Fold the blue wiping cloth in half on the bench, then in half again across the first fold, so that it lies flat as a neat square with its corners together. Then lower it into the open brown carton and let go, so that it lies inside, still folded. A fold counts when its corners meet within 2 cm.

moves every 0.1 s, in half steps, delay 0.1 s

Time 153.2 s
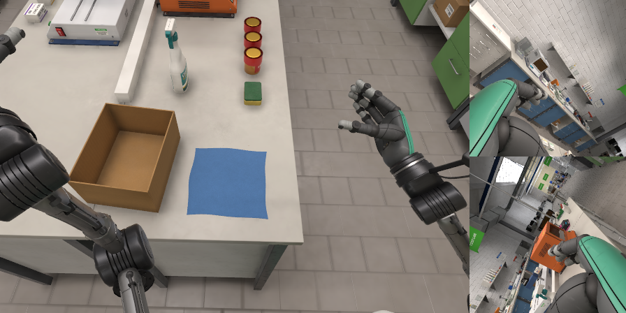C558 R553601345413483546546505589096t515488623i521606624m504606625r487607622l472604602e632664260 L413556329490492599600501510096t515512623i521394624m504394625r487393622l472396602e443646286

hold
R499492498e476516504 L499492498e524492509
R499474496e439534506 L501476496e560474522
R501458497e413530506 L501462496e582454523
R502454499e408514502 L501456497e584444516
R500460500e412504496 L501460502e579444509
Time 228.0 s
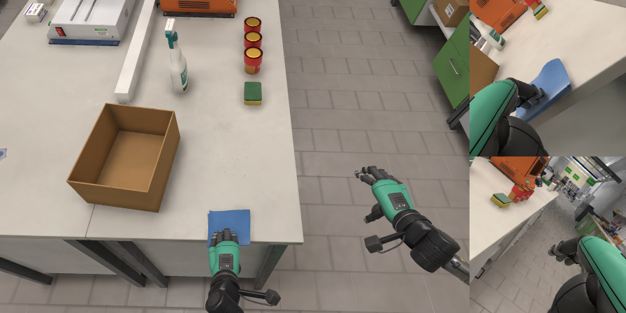C558 R581667329495591541489459591096t515488623i521606624m504606625r488607622l472604602e651641231 L496704299500598521502521402096t515512623i521394624m503394626r487393622l472396603e434674207

L499492503m500502500
Lm500496500
Lm500495499
L500500500m500495499
hold
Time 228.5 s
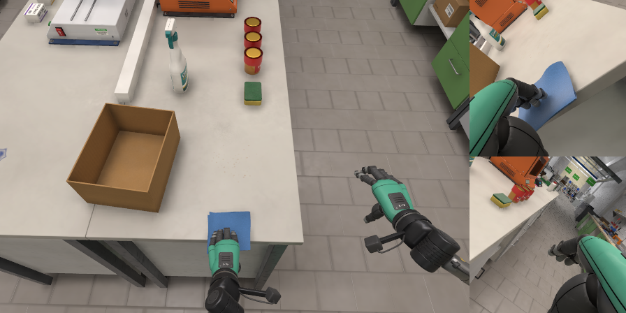C558 R581667329495591541489459591096t515488623i521606624m504606625r488607622l472604602e651641231 L496703299500598520502520402096t515512623i521394624m504396626r487393622l472396603e434674208

hold
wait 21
L499498498509500501500t500498501i500502501m501503500r500502500l500502501
L499498498520500502500t500492501i500507501m501508500r500508500l500506503
L499498498525500500500t500488501i500511501m500512500r500512500l500510505
L498498501528500501500t500487501i500513500m500512500r500512500l499505502
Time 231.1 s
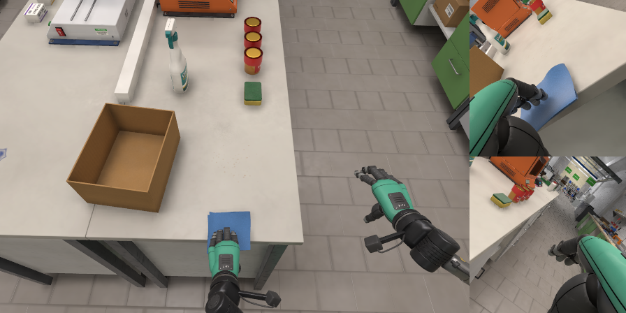C558 R581667329495591541489459591096t515488623i521606624m504606625r488607622l472604602e651641231 L496703299499596527502527404096t515510623i521398625m504397625r487397622l473401605e433673205

L498498501530500502500i500504500m500505500r500505500l499504502
L498500501532500502500i500504500m500505500r500505500l500502501
L498502501534500501500t500504499i500502500m500501500e502488470
L498502501534500501500t500497501i500508500m500506500
L499504503534500501500t500499500i500501500m500502500
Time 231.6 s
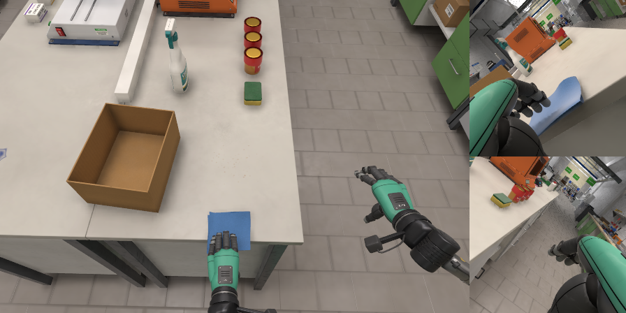C558 R581667329495591541489459591096t515488623i521606624m504606625r488607622l472604602e651641231 L495702300499584554502554416073t515498625i521410625m504409625r488409622l472409609e433670196

L498508507534500501500t500499499
L499508515532500502500m500499500
L500504523530502500500t500499500i500501500m500501500
L499496534519502500500t500499500i500499500m500499500
L500488538i500499500
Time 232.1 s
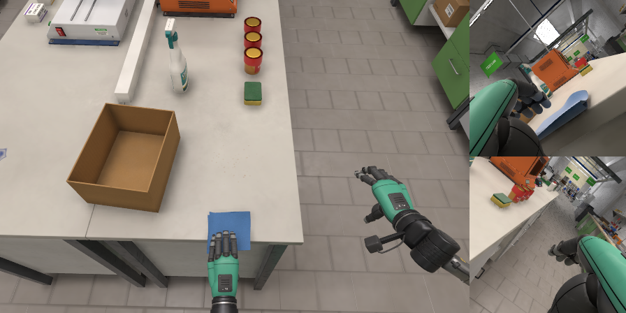C558 R581667329495591541489459591096t515488623i521606624m504606625r488607622l472604602e651641231 L495702304498564577501577436071t515497624i521411625m504411625r488410622l473409609e436671195

L501480527i500499500m500499500
L499478511
L499484503502500499500
hold
hold
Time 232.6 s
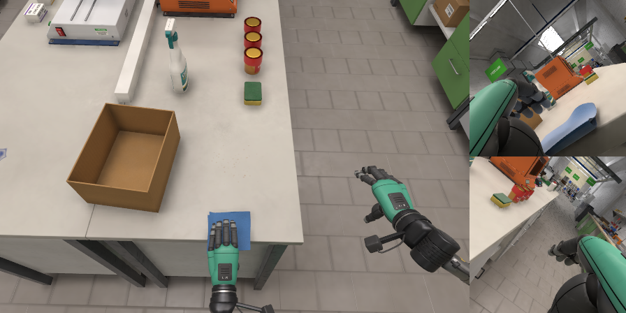C558 R581667329495591541489459591096t515488623i521606624m504606625r488607622l472604602e651641231 L495698310499561579501579439070t515496625i521411625m504411625r488410622l473409609e437673198

hold
hold
hold
L500498500
hold
hold
hold
hold
L500500500
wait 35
L499502498t500496500i500505500m500505500r500505500l500505501
L501504496
L500504494t500496500i500505500m500505500r500505500l500505500
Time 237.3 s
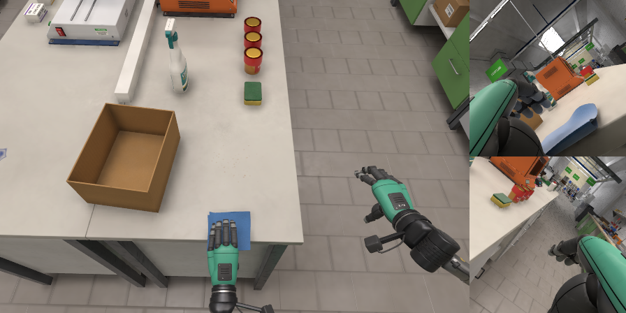C558 R581667329495591541489459591096t515488623i521606624m504606625r488607622l472604602e651641231 L495698310499561579501579439068t515495625i521412625m504412625r488411622l473411609e437673198

L500504494t500496500i500505500m500505500r500505500l500504500
L500504494t500496500i500505500m500505500r500505500l500503500
L500504494t500496500i500505500m500505500r500505500l500504500
L499504496t500496500i500505500m500505500r500505500
L499504496t500496500i500505500m500505500r500505500l500503500
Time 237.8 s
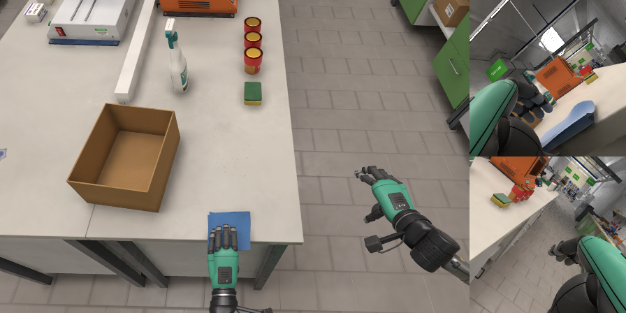C558 R581667329495591541489459591096t515488623i521606624m504606625r488607622l472604602e651641231 L495700309499561579501579439053t515489625i521420625m504420625r488420622l473418610e436672197

L500504494t500496500i500505500m500505500r500505500l500504500
L500504494t500496500i500505500m500505500r500505500
L500504494t500495500i500505500m500505500r500505500l500504500
L500504494t500495500i500505500m500505500r500505500l500504500
L500504494t500495500i500505500m500505500r500505500l500504500
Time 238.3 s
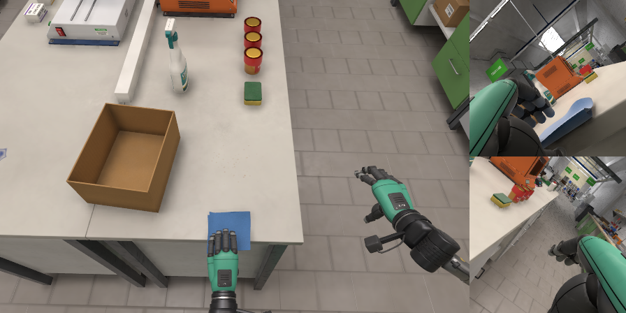C558 R581667329495591541489459591096t515488623i521606624m504606625r488607622l472604602e651641231 L495701307499561579501579439039t515482625i521428626m504429625r488428622l473424609e436672196

L501504496t500495500i500506500m500505500r500505500l500504500
L501504496t500495500i500506500m500505500r500505500l500504500
L501504496t500495500i500506500m500505500r500505500l500505500
L501502496t500495500i500506500m500505500r500505500l500505500
Lt500495500i500506500m500505500r500505500l500505500
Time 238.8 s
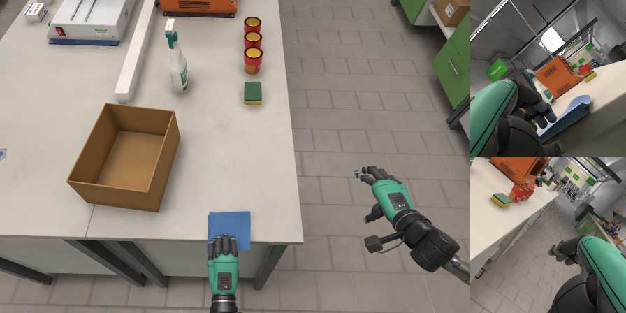C558 R581667329495591541489459591096t515488623i521606624m504606625r488607622l472604602e651641231 L495702306499561579501579439023t515475625i521437626m504437625r488436622l473431609e436672196

Lt500494500i500506500m500505500r500505500l500506500
Lt500495500i500506500m500505500r500505500l500506500
Lt500494500i500506500m500505500r500505500l500506500
Lt500494500i500507499m500505500r500506500l500506500
Lt500493500i500508498m500505500r500506500l500506500
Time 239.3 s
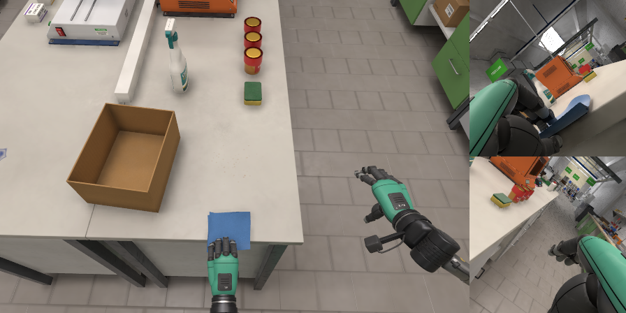C558 R581667329495591541489459591096t515488623i521606624m504606625r488607622l472604602e651641231 L495702305499561579501579439008t515468625i521445626m504445625r488444622l472440610e436672196

Lt500495499m500506500r500506499l500506500
Lt500496499i500504499m500506500r500506499l500506500
Lt500490498i499505499m500502499l500505500
L500498500t500484496i499507498m500502498
L500490506496500501500t501480494i499509496m500503497
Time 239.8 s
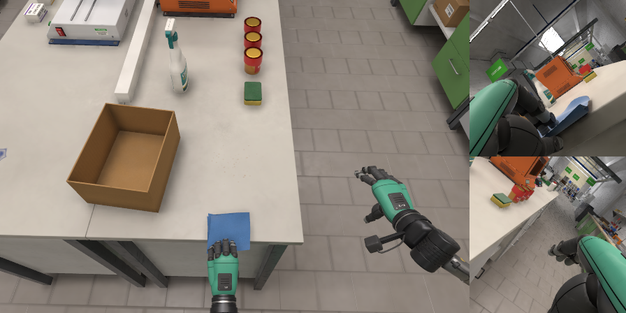C558 R581667329495591541489459591096t515488623i521606624m504606625r488607622l472604602e651641231 L495702305499561579501579439006t515470626i522448626m504449627r487451622l472450610e436672196

L500476513492500501500t501480494
L498462520487500498500i499510496
L499448528483498500500e505508513
L499434540477500500500e500516538
L499424551472500499500e494520570
